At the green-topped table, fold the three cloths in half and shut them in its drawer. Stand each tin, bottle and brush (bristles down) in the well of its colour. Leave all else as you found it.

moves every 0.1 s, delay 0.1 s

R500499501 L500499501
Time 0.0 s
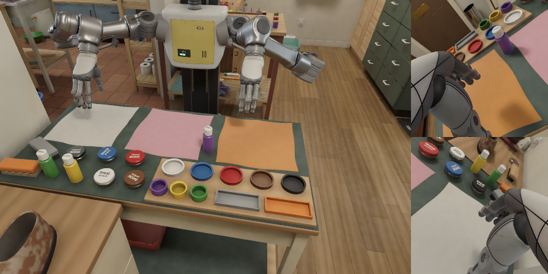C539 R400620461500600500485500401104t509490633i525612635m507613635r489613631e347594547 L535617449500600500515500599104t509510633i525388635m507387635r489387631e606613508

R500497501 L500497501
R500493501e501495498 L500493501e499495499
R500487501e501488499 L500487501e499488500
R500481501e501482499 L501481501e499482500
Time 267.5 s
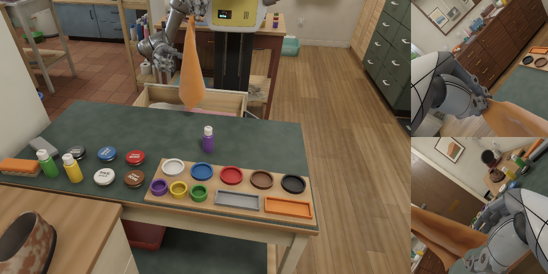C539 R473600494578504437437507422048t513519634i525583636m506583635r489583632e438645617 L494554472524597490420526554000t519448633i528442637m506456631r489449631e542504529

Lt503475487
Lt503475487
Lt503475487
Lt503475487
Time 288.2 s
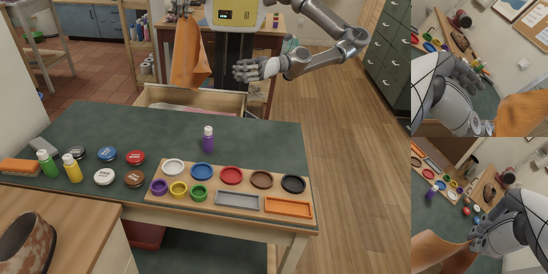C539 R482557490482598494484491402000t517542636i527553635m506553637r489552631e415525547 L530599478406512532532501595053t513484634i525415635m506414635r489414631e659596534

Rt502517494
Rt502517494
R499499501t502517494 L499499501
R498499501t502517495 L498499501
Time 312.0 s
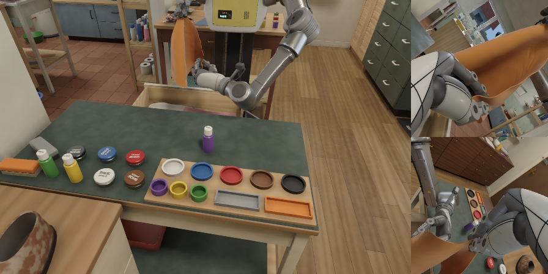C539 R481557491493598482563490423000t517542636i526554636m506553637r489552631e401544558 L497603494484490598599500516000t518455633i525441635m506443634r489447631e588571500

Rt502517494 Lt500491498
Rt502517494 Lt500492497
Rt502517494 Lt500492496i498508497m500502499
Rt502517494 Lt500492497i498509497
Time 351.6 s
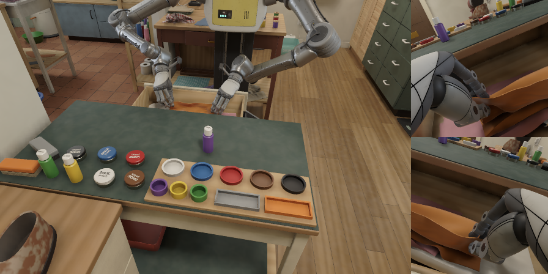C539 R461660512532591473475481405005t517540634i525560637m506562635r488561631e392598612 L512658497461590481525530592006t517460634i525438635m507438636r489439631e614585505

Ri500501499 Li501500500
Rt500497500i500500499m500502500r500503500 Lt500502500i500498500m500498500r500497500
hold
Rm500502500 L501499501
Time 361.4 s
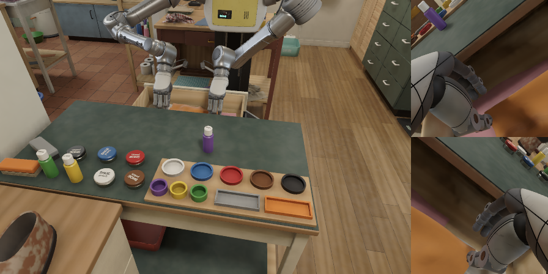C539 R458656497499600495485495401033t515526634i525576635m507576635r488576631e396593582 L510656488499600495518505598034t515474634i525424635m506425635r489423631e583551499

R501511501 L501512501
R501511501i500501500 L501512501i500501500r500501500
R501510501i500499500 L501511501e496508501
R500510501500500500500i500501500r500499500 L501510501
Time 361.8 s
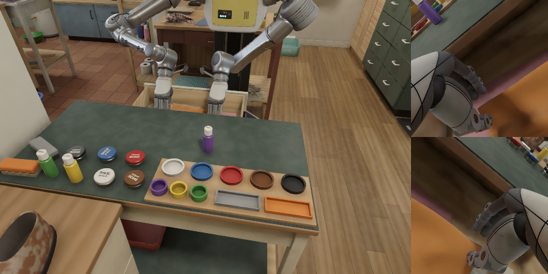C539 R458661497499600495485495401034t515526634i525576635m507576635r488576631e397596582 L510661488500600495517505598033t515474634i525425635m506425635r489424631e582557499

R500509501t500502500i500499500m500499500 L500508501
R501508501t500506499i500498500m500498500r500495500 L501508501
R502506501t500501500i500499500m500499500r500498500 L501506501
R501504501t500498500r500501500 L501504501
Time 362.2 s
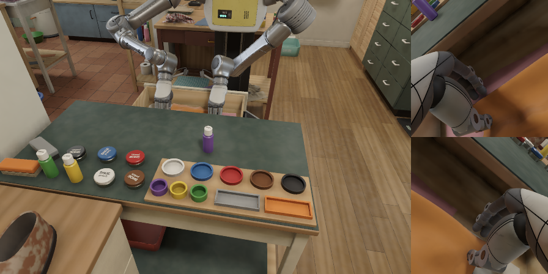C539 R458665497499600495485495401029t515529634i525574635m506574635r488573631e398598583 L510665488500600495517505598033t515474634i525425635m506425635r489424631e581560500

R501502501m500501500 L501502501
hold
Rt499497501
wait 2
Rt499496501
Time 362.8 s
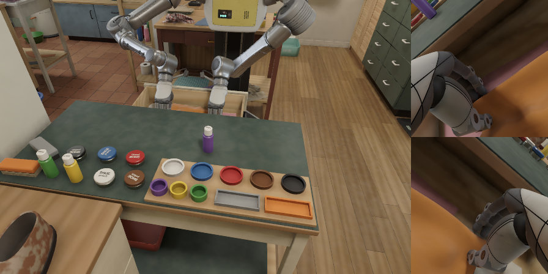C539 R458666497499600495485495401031t515528634i525575635m507575635r488575631e398599583 L510666488500600495517505598032t515473634i525425635m506425635r489424631e581561500

R501502502 L501501501
R501503502t500499500i500499500m500498500r500498500 L501501502t500499500i500502500m500502500r500502500
R500503501t500501500m500499500r500496500 L500501501i500501500m500501500r500504500
R500503499t500505499i500497500m500498500r500495500 L500501499t500495499i500504499m500502499r500506500
R500503498t500501500i500498500m500498500r500498500 L500501498t500499500i500503500m500502500r500502500
R500503497t500503500i500496500m500495500r500497500 L500501497t500497500i500504500m500504500r500503500
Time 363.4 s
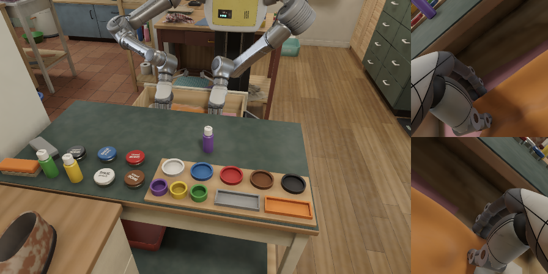C539 R458666497499600495485495401029t515529634i525574635m506574635r488572631e398599583 L510666488500600495517505598029t515472634i525427635m506426635r489428631e581561500

R500502497t500502501i500496500m500495500 L500500496i500503501r500502500
R500502497i500496500m500495500r500496500 L500500496t500497500i500505500m500504500r500504500
R500502497t501504500i500496500m500496500r500496500 L500500497t501496500m500504500r500503500
R499502497t501506500i500496500m500495500r500496500 L500500497i500505499m500504500r500504500
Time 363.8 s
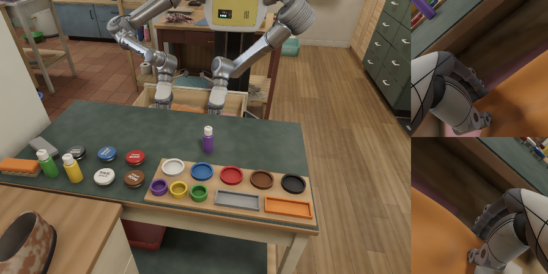C539 R458666496499600496485496401023t515529634i525569635m506568635r488569631e399598582 L509666487500600495517505598023t515471634i525432636m506430635r489431631e581561500

R499502497i500496500r500496500 L500500497t501496500i500504500m500504500r500504500
R500502497t501503500i500495500m500495500r500496500 L500499497t501495500i500504500m500504500r500505500
R500501497t500503499i500499500m500499499r500496500 L501499498i500503500m500504500
R500501497t501509498i500498499m500497499r500495500 L501499497t501496500i500504500m500505500r500504500
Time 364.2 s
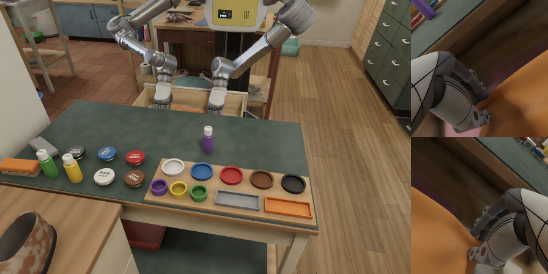C539 R458666495499600496485496401017t515532635i525565635m506565636r488564632e399598581 L509666486500600495517505598016t516468634i525436635m506435635r489436631e581561500

R500500497t502514497i499496499m500497499 L500498498t501496500i500505500m500505500r500505500
R500500498t502515496i499494498m500496498 L500498498t501496500i500505500m500505500r500505500
Rt501510498m500497499 Lt501495500i500506500m500505500r500505500
Rt500505498m500497499r500498500 Lt501496500i500505500m500505500r500505500
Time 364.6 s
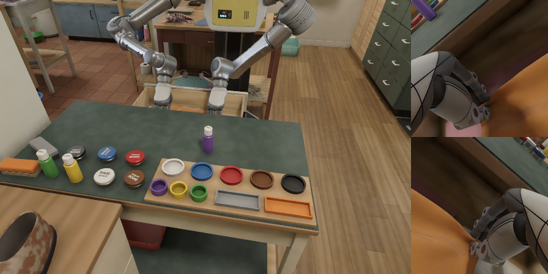C539 R458666494499600495485495401002t517543632i524560634m507561635r488559632e399598581 L509666485500600495517505598005t516462634i525442636m506441635r489442632e582561500

R501498501t500504499 Lt501495500i500506499m500505500r500505500
Rt500504498i500497499 Lt501494500m500506500
Rt500504498 Lt501494500
Rt500504498 Lt501495499i499503499m500503499
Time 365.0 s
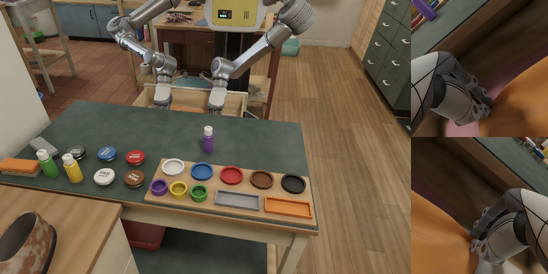C539 R458666494499600495485495401000t518544632i524560634m507560635r488557632e399598581 L509666484499600495517505598000t517460635i526446636m506445637r489448632e582561500

Rt500505499 Lt501489497i498507498m500505497
Rt500505499 Lt502485495i497509497m500506497
Rt500505499 Lt502484495i497509497m499507497
Rt500505498i499497499m500497499 Lt502484495
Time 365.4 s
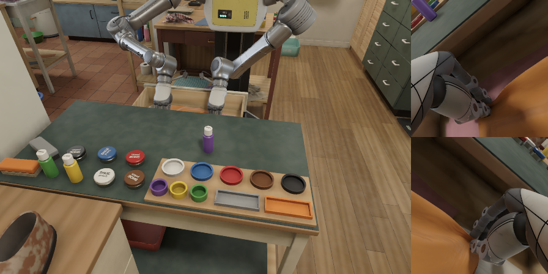C539 R458666494499600495484495401000t518544632i525559634m507560635r488557632e399598581 L509666484500600495517505598000t517460636i526447636m507446637r489449632e582561500

Rt500505498r500499500 Lt502484495
R501497500t500505498 L501498500500500501500t502484495
R501496500499500500500t500505498 L501497500t502484495e499498500
R500494500499500499500t500505498 L501495500499500501500t502484495e499497500
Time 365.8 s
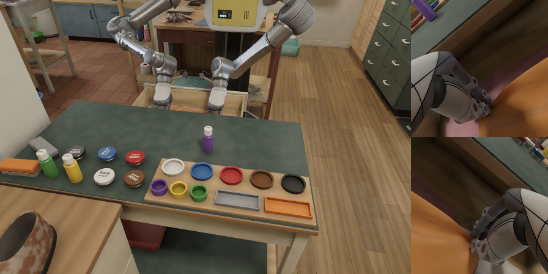C539 R458666493499600495485495401000t518544632i524560634m507560635r488556632e399598581 L509665484499600495517505598000t517460636i525447635m506447637r489449632e582561499

R500493500499500499500t500505498 L501493500498500501500t502484495e500496500
R500491499498500499500t500505499e498500501 L501491499498500502500t502484495
R501490499498500499500t500505499e498501502 L501491498499501502500t502484495
R500490499498500499500t500505498 L501491499499500502500t502484495
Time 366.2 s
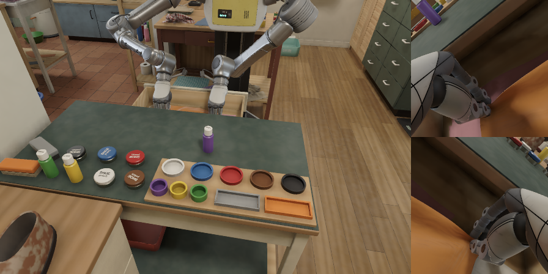C539 R457663493501600492484493401000t518544632i524559634m507560635r488556632e398597581 L509663484497600493517508598000t517460636i525447635m506447637r489449632e582559499

R500489498498500499500t500505498i500496499 L500490499499500502500t502484495
R501491499498500499500t500505498 L501492499499500502500t502484495
R501492499t500506498 L501492499499500502500t502484495
R500493500499499499500t500506498 L501493499t502484495
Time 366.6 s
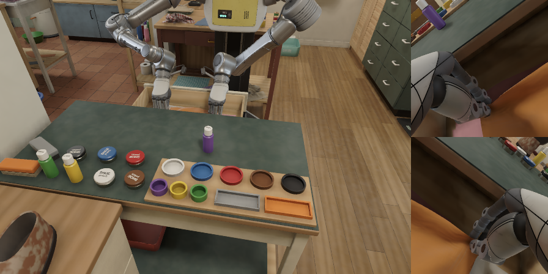C539 R457659492502599490484490402000t518544632i525559634m507560635r488556632e397596582 L509659483494599491517510598000t517460636i525447635m506447637r489449632e585557499

R500495500t500506498 L501495499499500501500t502484495
R500497500499500499500t500506498 Lt502484495
R501498500t500506498 Lt502484495
Rt500506498 L501499501t502484495
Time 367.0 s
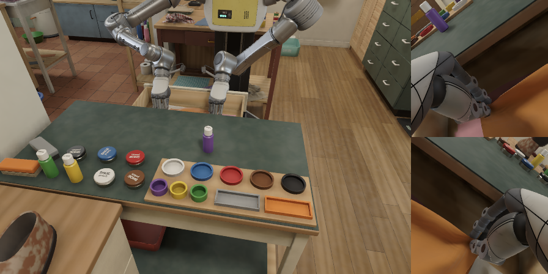C539 R457658492504599489485490402000t518544632i525559634m507560635r488556632e397595583 L509658482493599490517511598000t517460636i525447635m506447637r489449632e586556499

Rt500506498 Lt502484495
Rt500506498 Lt502484495
Rt500506498 Lt502484495
Rt500506498 Lt502484495
Rt500506498 Lt502484495
Rt500506498 Lt502484495
Rt500506498 Lt502484495
Rt500506498 Lt502484495
Rt500506498 Lt502484495
R501498501t500506498 L502498501t502484495
R501496501t500506498 L502496501t502484495
R501492501t500506498 L501492501t502484495
R501489501t500506498 L501489501t502484495e499491499
